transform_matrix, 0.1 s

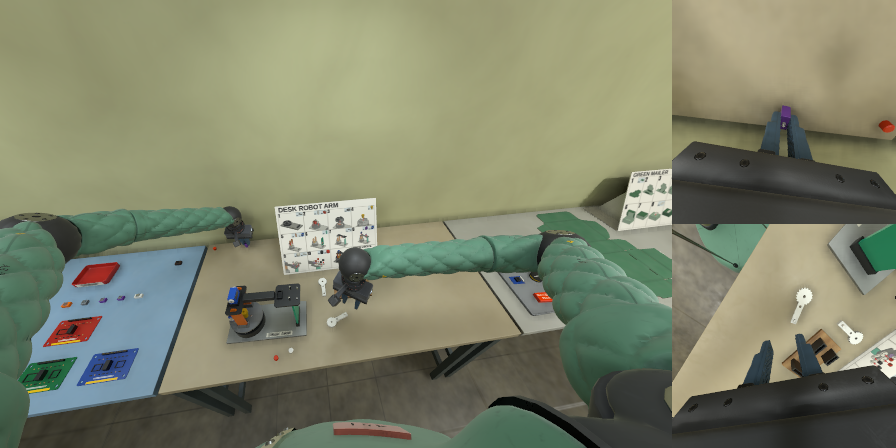R 495 -111 147, 0 0 -100, 58 81 0, 32. L 926 317 26, 21 -1 -98, 10 100 1, 11. Base. Camera 149 -11 843, 72 -10 -69, -14 -99 0
right matrix: -0.814 0.581 0.000 0.495 0.581 0.814 0.002 -0.111 0.001 0.002 -1.000 0.147; gripper: 0.032
left matrix: -0.973 0.098 0.207 0.926 0.097 0.995 -0.013 0.317 -0.208 0.007 -0.978 0.026; gripper: 0.011
base: 0.000 0.000 0.000

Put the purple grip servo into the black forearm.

right matrix: -0.814 0.581 0.001 0.495 0.581 0.814 0.003 -0.111 0.001 0.003 -1.000 0.147
left matrix: -0.973 0.098 0.207 0.925 0.097 0.995 -0.013 0.316 -0.208 0.007 -0.978 0.033; gripper: 0.000
